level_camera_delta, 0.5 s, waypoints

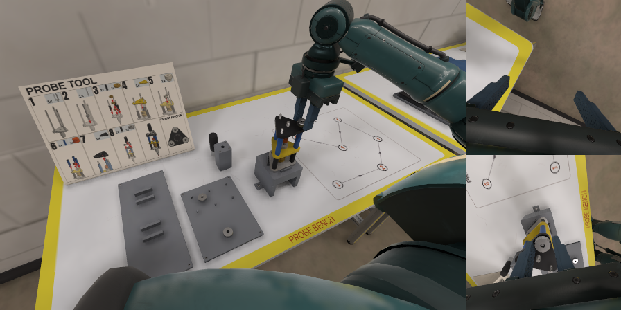R 171 316 426, 0 100 0, 38 0 -93, 31. L -433 389 -14, 0 100 0, -74 1 -68, 110. Base. Head -26 46. Camera 1356, 0 72 70, 100 0 0

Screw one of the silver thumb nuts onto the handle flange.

R500500501500381500500 L500500500 B500500500
